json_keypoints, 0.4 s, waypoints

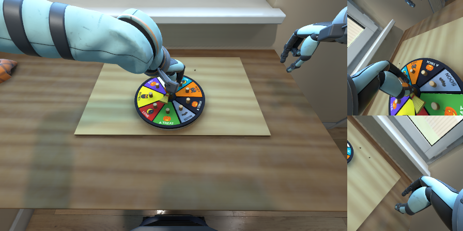R 579 -292 923, 0 1 -100, 100 1 0, 14, tips 13 21 105, 13 58 106, 5 37 62. L 558 -2 851, 0 1 -100, -82 57 0, 4, tips 13 -26 104, 14 -47 103, 5 -38 53. Base. Head 0 35. Camera 268 -1 1155, 54 0 -84, 0 -100 0
{"right": {"points": [578.3, -292.7, 1043.0, 562.0, -292.1, 923.0, 595.5, -292.0, 923.1], "thumb": [12.9, 21.0, 104.7], "index": [13.2, 57.6, 106.0], "middle": [5.1, 36.7, 62.2]}, "left": {"points": [558.5, -2.9, 971.3, 548.7, 4.6, 851.3, 568.0, -9.0, 851.2], "thumb": [12.8, -26.2, 103.6], "index": [14.0, -47.2, 103.2], "middle": [5.0, -37.6, 52.5]}, "base": [0.0, 0.0, 0.000], "head": [0.001, 0.619]}

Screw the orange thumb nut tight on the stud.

{"right": {"points": [578.7, -292.8, 1042.7, 562.2, -292.3, 922.7, 595.9, -292.1, 922.8], "thumb": [13.0, 20.8, 104.7], "index": [13.2, 57.7, 105.9], "middle": [4.7, 37.0, 61.5]}, "left": {"points": [558.4, -3.3, 971.2, 554.7, 6.1, 851.2, 562.1, -12.6, 851.2], "thumb": [13.3, -36.0, 101.1], "index": [14.4, -41.2, 101.8], "middle": [5.0, -37.7, 53.4]}, "base": [0.1, 0.0, 0.000]}
